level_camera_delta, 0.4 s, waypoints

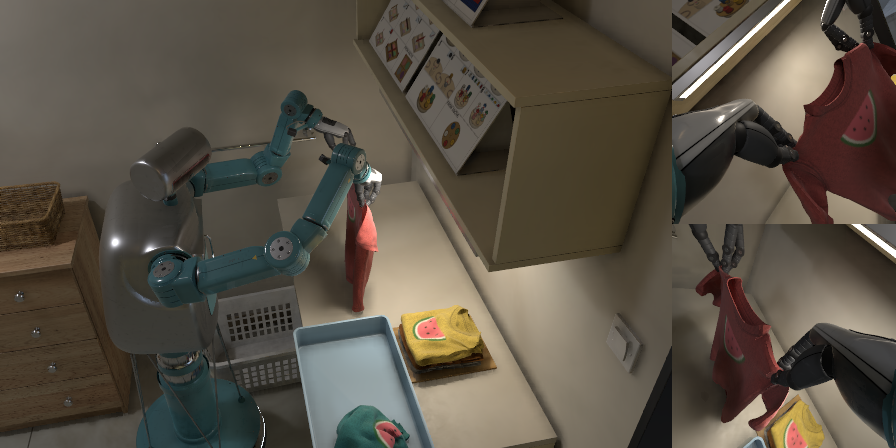R 49 974 1409, -12 99 7, 73 4 68, 0, tips 14 38 125, 20 50 125, 4 47 125. L 0 969 1646, 30 95 -8, -92 31 23, 0, tips 16 -36 126, 24 -48 125, 5 -50 126. Base. Camera 1378, -2 60 80, 100 3 0

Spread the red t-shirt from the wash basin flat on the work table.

R500500500t503521492i500486494m501494497 L500500500500500500500t502478492i496511496m500507496
